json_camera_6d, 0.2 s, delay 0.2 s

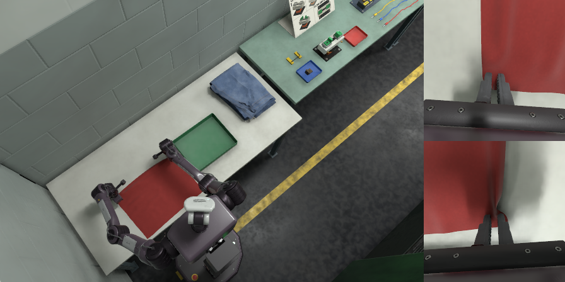R -277 102 2309, -1 36 93, -66 -70 26, 10. L -587 354 2208, -1 35 94, 66 70 -26, 9. Base. Camera 2206, 1 -36 -93
{"right": {"position": [-0.277, 0.102, 2.309], "rotation": [-0.747, 0.616, -0.250, -0.664, -0.699, 0.265], "gripper": 0.010}, "left": {"position": [-0.587, 0.354, 2.208], "rotation": [0.749, -0.616, 0.245, 0.663, 0.704, -0.255], "gripper": 0.009}, "base": [0.000, 0.000, 0.000]}

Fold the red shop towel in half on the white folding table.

{"right": {"position": [-0.274, 0.103, 2.310], "rotation": [-0.747, 0.616, -0.249, -0.664, -0.698, 0.266], "gripper": 0.005}, "left": {"position": [-0.586, 0.358, 2.210], "rotation": [0.748, -0.617, 0.247, 0.664, 0.701, -0.259], "gripper": 0.006}, "base": [0.000, 0.000, 0.000]}
